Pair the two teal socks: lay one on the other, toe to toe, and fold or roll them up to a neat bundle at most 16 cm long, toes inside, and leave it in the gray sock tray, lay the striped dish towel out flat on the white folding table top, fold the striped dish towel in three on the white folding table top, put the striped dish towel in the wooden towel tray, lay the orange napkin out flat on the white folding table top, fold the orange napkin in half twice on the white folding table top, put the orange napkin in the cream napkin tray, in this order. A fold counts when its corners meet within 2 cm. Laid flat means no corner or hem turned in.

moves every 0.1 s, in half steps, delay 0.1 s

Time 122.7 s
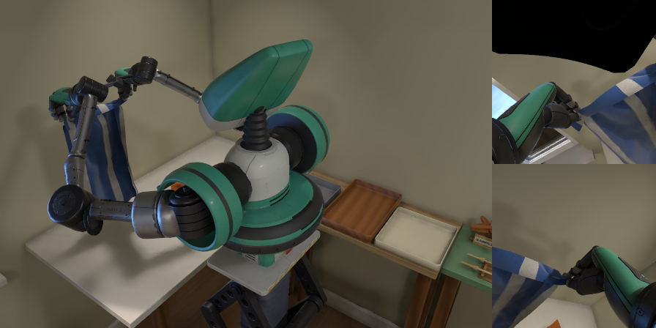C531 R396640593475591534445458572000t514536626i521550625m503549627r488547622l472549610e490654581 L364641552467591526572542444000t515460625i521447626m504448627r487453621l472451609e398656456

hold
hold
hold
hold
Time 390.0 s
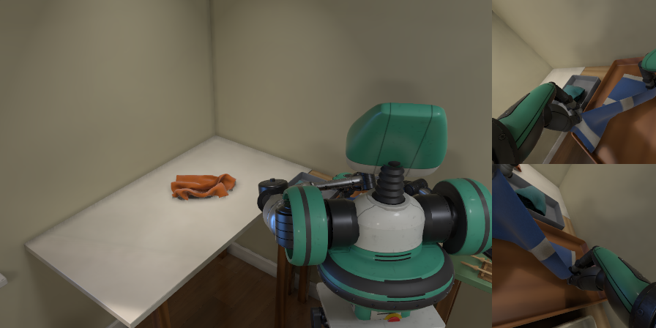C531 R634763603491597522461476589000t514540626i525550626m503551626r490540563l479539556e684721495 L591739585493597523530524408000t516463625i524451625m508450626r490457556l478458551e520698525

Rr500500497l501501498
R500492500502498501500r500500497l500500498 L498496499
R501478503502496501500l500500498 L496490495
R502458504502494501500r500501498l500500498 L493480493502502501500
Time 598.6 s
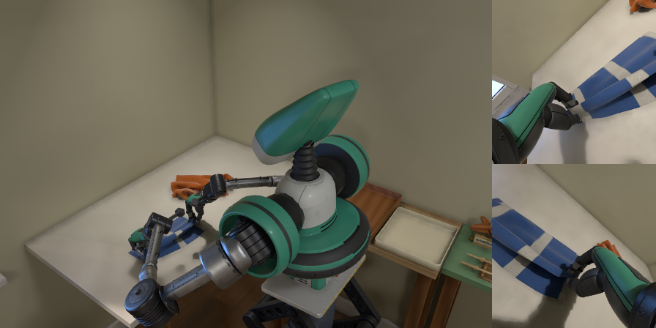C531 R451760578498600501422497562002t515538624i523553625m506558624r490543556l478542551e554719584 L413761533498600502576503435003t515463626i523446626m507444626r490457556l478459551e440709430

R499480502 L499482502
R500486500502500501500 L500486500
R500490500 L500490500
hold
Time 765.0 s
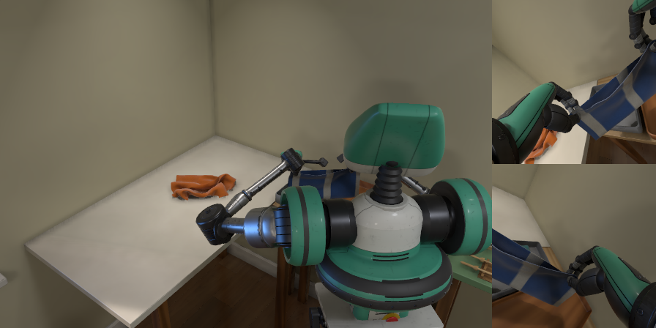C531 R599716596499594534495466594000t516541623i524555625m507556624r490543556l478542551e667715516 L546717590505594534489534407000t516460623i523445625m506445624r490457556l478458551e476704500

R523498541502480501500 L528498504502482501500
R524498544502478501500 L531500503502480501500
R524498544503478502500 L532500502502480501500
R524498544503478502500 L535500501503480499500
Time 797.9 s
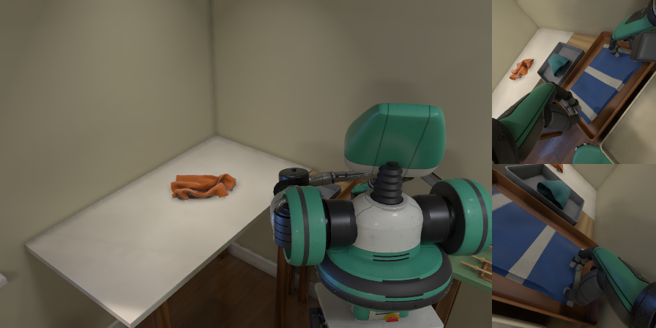C531 R638765614499600501428499569044t515517624i524576625m506576625r490540566l479539559e673709517 L608742567507599488552486416002t515462624i524444625m506444625r490460566l479460559e536689528

Rt500510499i499496500m500495499r500500498l500500499
Rt501516497i499493499m500492498r500500497l500500497
Rt501517497i499492499m500491498l501500497
R500504500t501513497i500492499m500492499r500500497
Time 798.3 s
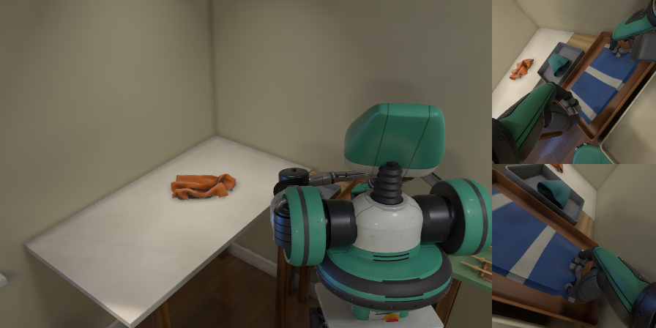C531 R638765614500600501428499569022t516531622i523568624m506569623r490540563l479539557e673709517 L608742567507599488552486416002t515462624i524444625m506444625r490460566l479460559e536689528

Rt500505499r500500497l501501498
Rt500499501i500497500l500500498
R501504498t499496502m500500501r500500497l500500498
Rt499496502i500500501r500500497l500500498
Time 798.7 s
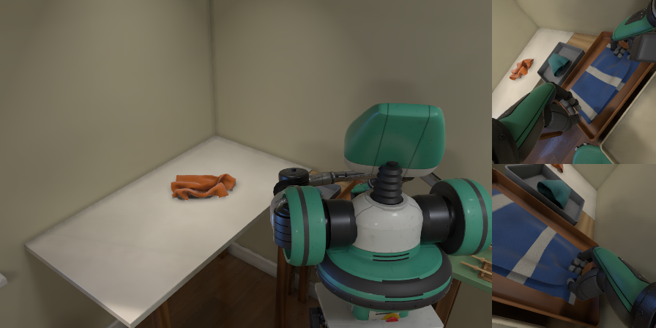C531 R638766614499600501428499569014t516535622i523564624m506564623r491540561l479539555e673709517 L608742567507599488552486416002t515462624i524444625m506444625r490460566l479460559e536689528

Rt500496501r499501498l500501499
Rt500497501m500500501r499502500
Rr499501502l500500502
Rt500498501r500500503
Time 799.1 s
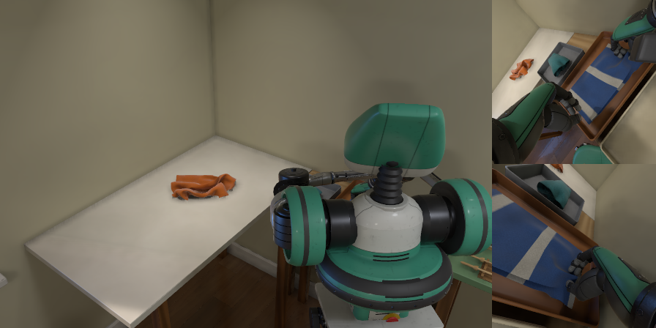C531 R638765614499600501428499569017t515532623i523564625m506565624r490541559l479540554e673709517 L608742567507599488552486416002t515462624i524444625m506444625r490460566l479460559e536689528

Rt500498501l500499503
Rt500497501i501501500m500501501r500500502
Rt500494501i501504500m500504501r500500502
Rt500489501i501509501m500509501r500500502l500500502
Rt500486501i500511501m500512501r500499503
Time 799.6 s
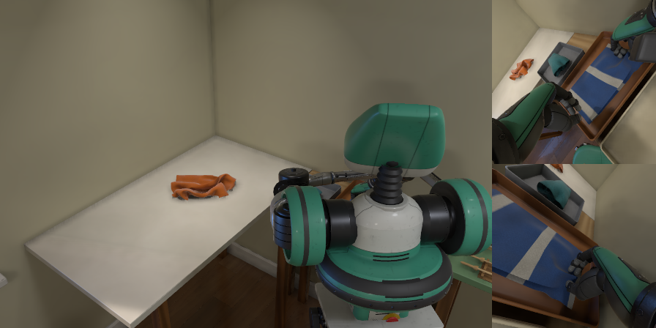C531 R638765614499600501428499569018t515531624i524565625m506565624r490541563l478539557e673709517 L608742567507599488552486416002t515462624i524444625m506444625r490460566l479460559e536689528

Rt500486501i500510501m500511501r500500502
R503506499t499487500i500509500m500509501r500500502l501500502
Rt499489500m500507501
Rt499490500i500505499m500506501
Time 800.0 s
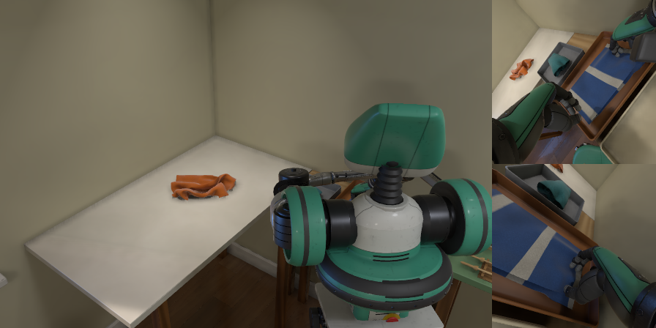C531 R638765614499600501428499569039t515521624i524576626m506575625r490540565l478539559e673709517 L608742567507599488552486416002t515462624i524444625m506444625r490460566l479460559e536689528

R501506498m500506501
hold
R501504498t501500500m500503500
Rt501508500i500496500m500498500r500500499l500500499
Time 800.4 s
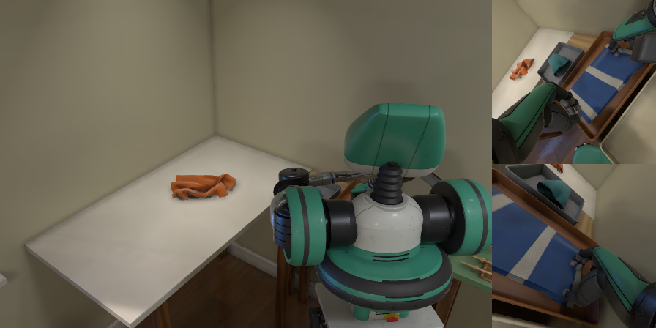C531 R638765614499600501428499569050t514514624i524580625m506577625r490540566l479539560e673709517 L608742567507599488552486416002t515462624i524444625m506444625r490460566l479460559e536689528

R503504499t501515498i499492500m500494499r500500497l500500497
Rt501519497i499491500m500492499
R501504498i500493500m500493499r500500497l501500497
R501502498t500506500r500500497l501501497
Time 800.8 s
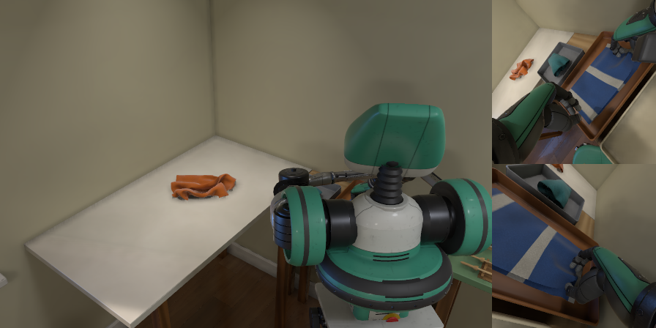C531 R638765614499600501428499569028t516529622i523573625m506572624r490540563l479539557e673709517 L608742567507599488552486416002t515462624i524444625m506444625r490460566l479460559e536689528

Rt500499501m500498501
Rt500496502m500498501r500500497l500500498
Rl500500498
Rt500497501r500501499l500501499
Rt500497501l500500501
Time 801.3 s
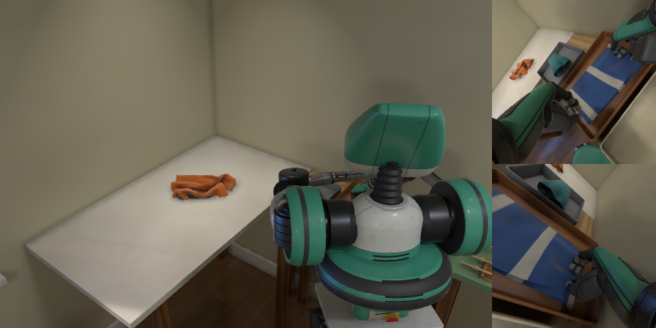C531 R638765614499600501428499569024t516530623i523570625m506568624r490540560l479540553e674709517 L608742567507599488552486416002t515462624i524444625m506444625r490460566l479460559e536689528

Rm500500501r500501501
Rt500493501i500503500m500504501r500500502
Rt499487501i500508501m500510501l500500503
R501504498t499484501i500511501m500513501r500500502l500500503
Rt500485500i500509500m500513501r500500502l500500503
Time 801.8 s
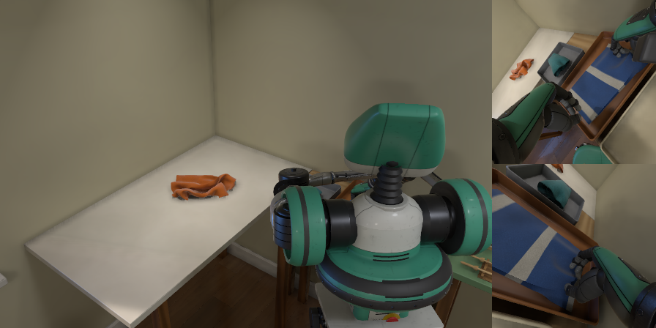C531 R638765614499600501428499569036t515523624i523575625m506572625r490541561l479540556e674709517 L608742567507599488552486416002t515462624i524444625m506444625r490460566l479460559e536689528

Rt500487500i500506500m500511501r500500502
Rt500490500i500504500m500509501r500500502l500500502
Rt500492500i500502500r500500502
Rm500507501
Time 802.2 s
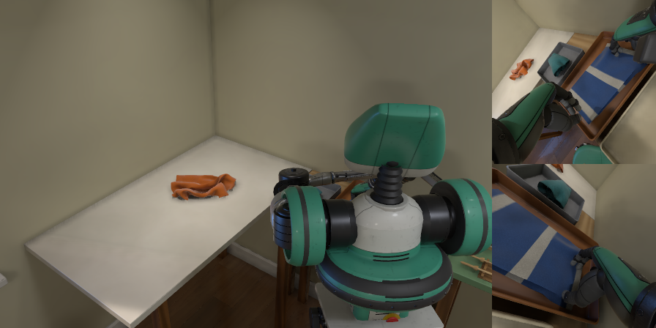C531 R639765614499600501428499569059t515509624i523583626m506582625r490541564l478540559e674709517 L608742567507599488552486416002t515462624i524444625m506444625r490460566l479460559e536689528

R499502502r500500502l501499501
Rt500506500i500499500m500500501r500499501l501499500
Rt500514500i500495500m500495500r500500499l501500498
R498500499t501520498i500492499m500491499r500500497
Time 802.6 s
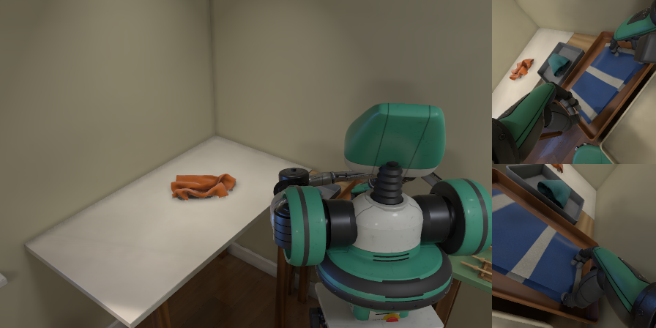C531 R639765614499600501428499569059t515509624i523583625m506583625r490540566l479539560e674709517 L608742567507599488552486416002t515462624i524444625m506444625r490460566l479460559e536689528

Rt501517498i500492499m500491499l501500497
Rt501509499i500494500m500493500r500500497l500500497
Rt500502500m500496500r500500497
R500500500t499498501i500498500m500497500l500500498
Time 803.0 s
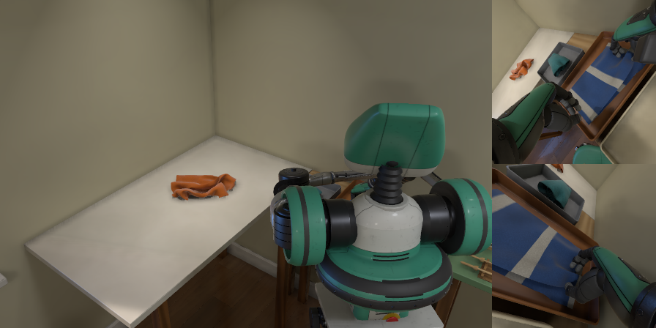C531 R638765614499600501428499569032t516527623i523574625m506574624r491540562l479539556e674709517 L608742567507599488552486416002t515462624i524444625m506444625r490460566l479460559e536689528

Ri500498500r499500497l500501498
Rm500498501r499501498
Rt500498501r499501500l500501500
Rr500501502l500500502
Rr500500503
